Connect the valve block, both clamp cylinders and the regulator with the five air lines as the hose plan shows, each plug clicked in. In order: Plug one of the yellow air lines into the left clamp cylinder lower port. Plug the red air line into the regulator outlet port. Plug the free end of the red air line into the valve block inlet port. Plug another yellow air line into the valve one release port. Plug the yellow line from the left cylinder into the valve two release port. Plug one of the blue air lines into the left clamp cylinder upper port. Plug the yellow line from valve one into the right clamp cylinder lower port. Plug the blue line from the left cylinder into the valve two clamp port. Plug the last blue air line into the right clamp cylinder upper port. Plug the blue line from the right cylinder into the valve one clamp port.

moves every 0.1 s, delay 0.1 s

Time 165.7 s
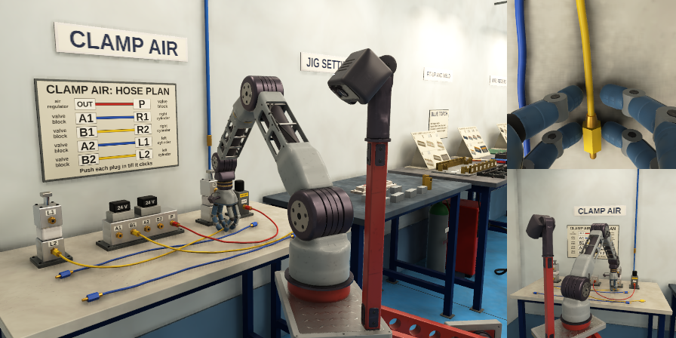C509 R475612633501600502417500555011t518487647i518514647m482516647r482484647e508489567

Rt500505500i500495500m500500499
Rt500505500i500495500
Rt500506500i500494500
Rt500507499i500493499
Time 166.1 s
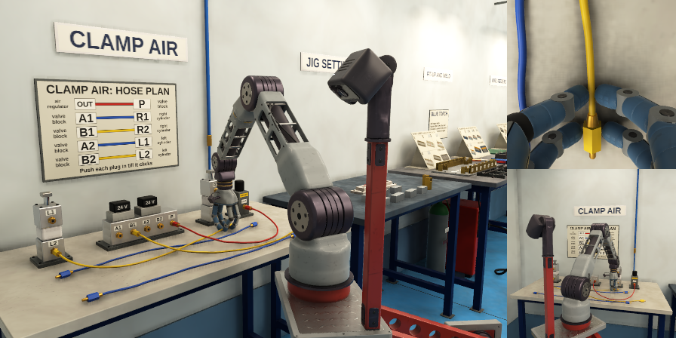C509 R475612633501600502417500555004t518491647i518511647m482517647r482484647e508489567

Rt500508496i500489495m500491497r500510496
Rt500522487i500469482m500472486r500529485
Rt500533478i500455467m500457473r500543472
Rt500537474i500452460m500454467r500546466
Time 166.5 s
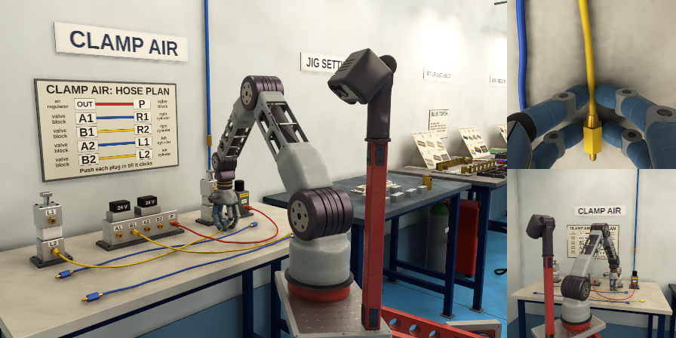C509 R475612633501600502417500555003t518491648i518510648m482515646r482486646e508489567

Ri500452461r500545467
Rm500455468
R500500500
R500492500
R500482500
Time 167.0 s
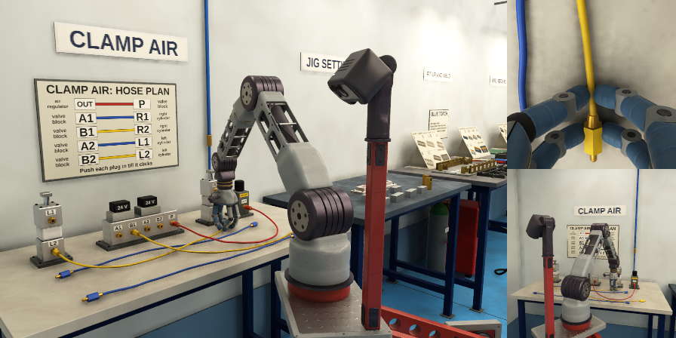C509 R475611633501600502417500555002t518492648i518509647m482515646r482487646e508489567

R497466498500497500500
R493457492499493500500
R480459479499481500500
R467470466498468500500
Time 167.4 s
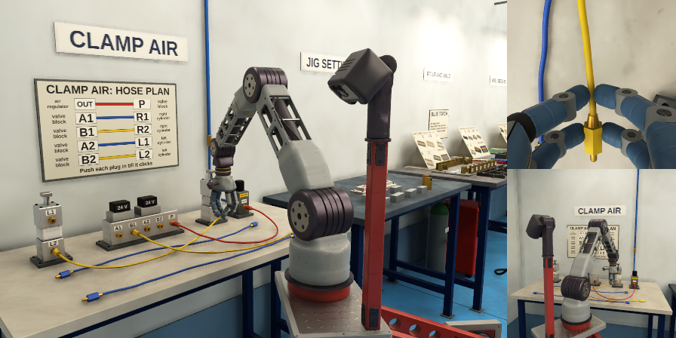C509 R473596630500600502412500548002t518492648i518509647m482515646r482488646e510483561

R460484458497462500500
R458494456497460500500
R457500456497459500500
R458500456497459500500
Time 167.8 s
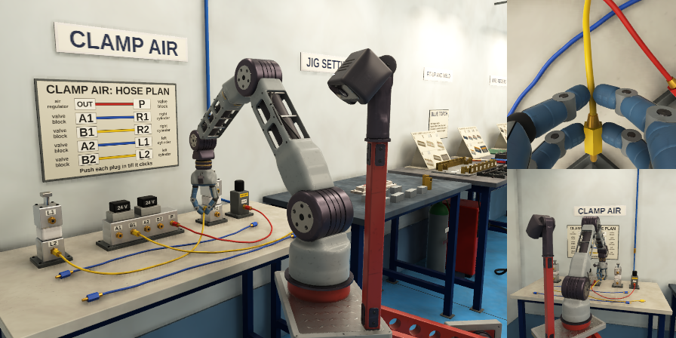C509 R456590612501600498400501492002t518492648i518509647m482515646r482488646e505478551

R459504459498461500500
R460509465498465500500
R466518478498474499500
R474525490499483499500
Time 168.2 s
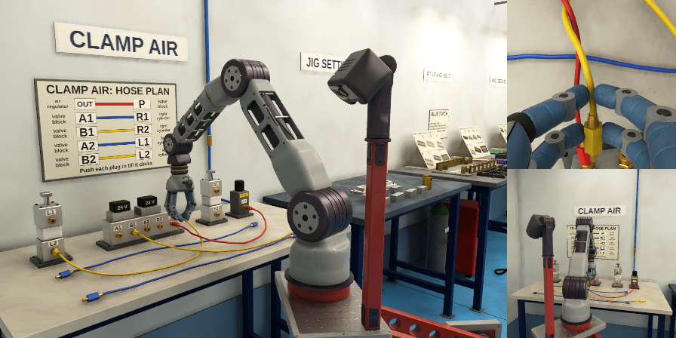C509 R438593596503600496419500441001t518492648i518509647m482515646r482488646e496479544

R483525499499491500500
R490520504
R496511504
R498503502500500501500
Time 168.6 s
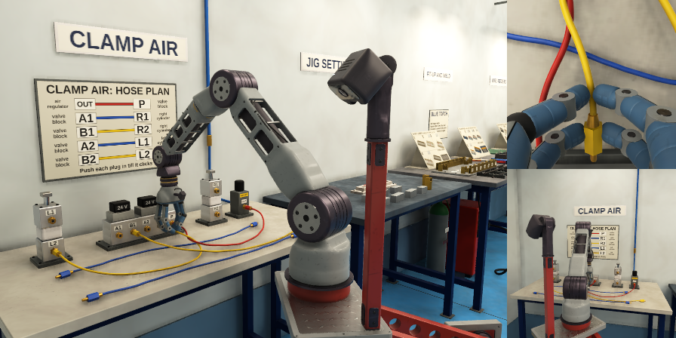C509 R432603596505600495427500432001t518492648i518509647m482515646r482488646e488486547

hold
R500500500
hold
hold
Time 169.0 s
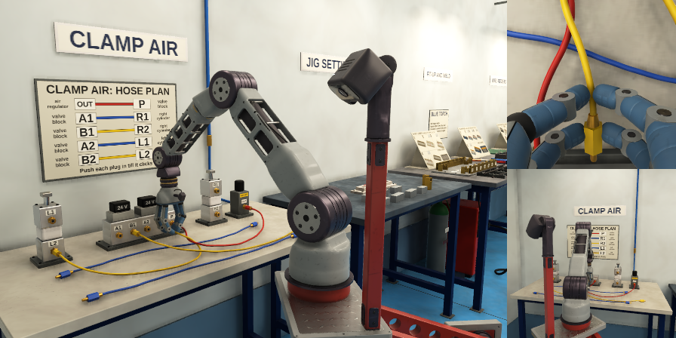C509 R431603596504600496427500431001t518492648i518509647m482515646r482488646e487486548

R497500505
R494500509499500499500
R494500509
R495500507
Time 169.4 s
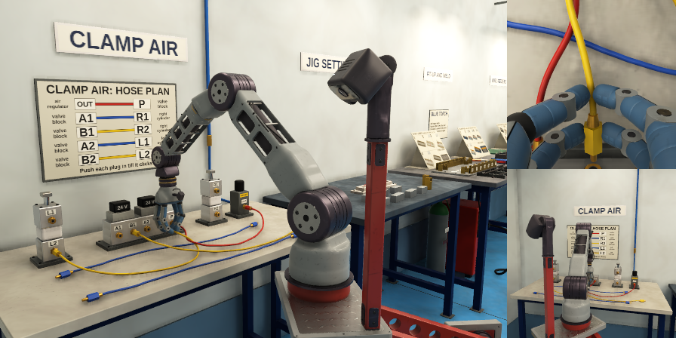C509 R430603598504600495427500431001t518492648i518509647m482515646r482488646e486488549

R495500505
R495500504
R496500504
R496500504
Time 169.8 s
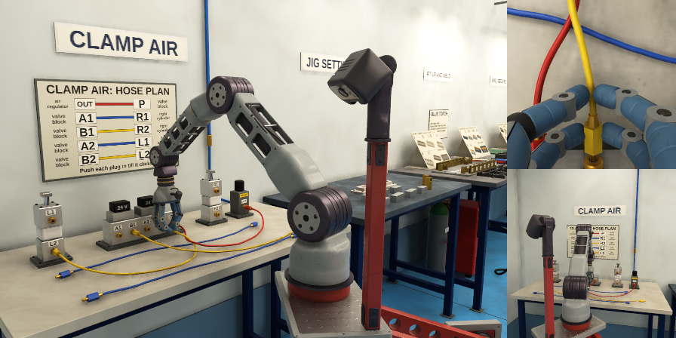C509 R428603600505600495427500431001t518492648i518509647m482515646r482488646e485490551

R496500505
R495500506
R494500507
R493499507
